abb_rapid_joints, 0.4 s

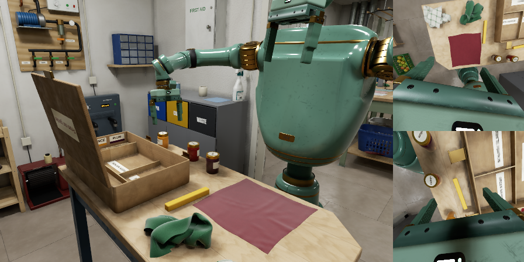R joints 76 82 -78 113 121 -92 -31, 390 -386 181, 5 19 -98, 100 -4 4, 110. L joints 122 32 -87 98 152 -122 91, 442 118 432, 13 -4 -99, -34 -94 0, 110. Torso joints 389. Base. Camera 973 405 438, -65 -70 -30, -73 68 1
T_ROB_R: MoveAbsJ [76.4,82.2,-78.2,113.2,120.8,-92.4,-30.9], vmax, fine, tool0;
T_ROB_R: g_MoveTo 110.0;
T_ROB_L: MoveAbsJ [122.3,31.6,-86.8,98.5,152.0,-121.8,91.5], vmax, fine, tool0;
T_ROB_L: g_MoveTo 110.0;
Set_torso [388.6];
Set_base [0.0,0.0,0.0];

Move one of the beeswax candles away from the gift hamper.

T_ROB_R: MoveAbsJ [82.2,81.7,-82.0,112.3,120.2,-102.5,-31.0], vmax, fine, tool0;
T_ROB_L: MoveAbsJ [122.4,31.6,-86.8,98.4,152.2,-121.9,91.5], vmax, fine, tool0;
Set_base [0.0,0.1,0.0];
